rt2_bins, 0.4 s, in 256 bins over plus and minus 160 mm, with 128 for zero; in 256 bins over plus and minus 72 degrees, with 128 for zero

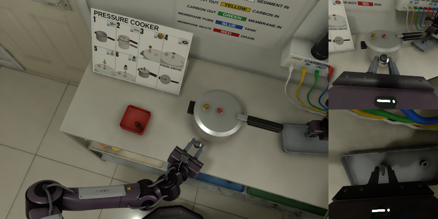R 488 -607 853, 0 0 -100, -14 -99 0, 23. L 458 -105 976, 70 -58 -43, -64 -77 1, 28. Camera 259 37 1912, 35 -3 -94, -8 -100 0

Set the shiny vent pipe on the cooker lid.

0 128 128 134 128 128 128 254 128 128 128 128 128 128 209
